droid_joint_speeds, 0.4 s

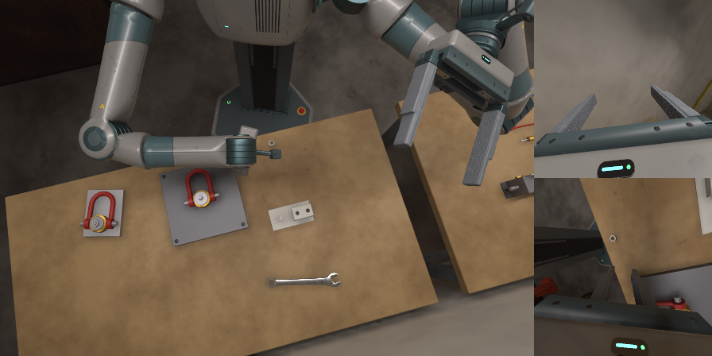R joints 70 14 -85 112 -90 97 14, 391 15 970, -30 -4 -95, 95 -12 -30, 39. L joints 66 57 0 140 63 -92 -116, 533 343 1518, 97 -23 -7, -19 -90 40, 128. Torso joints 814. Camera 694 118 1976, -22 -3 -98, -13 99 0

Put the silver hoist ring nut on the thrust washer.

[0.05, -0.19, -0.12, 0.20, -0.22, 0.00, -0.28, 0.70, 0.00, 0.00, 0.00, 0.00, 0.00, 0.00, 0.00, 0.00, 0.000]
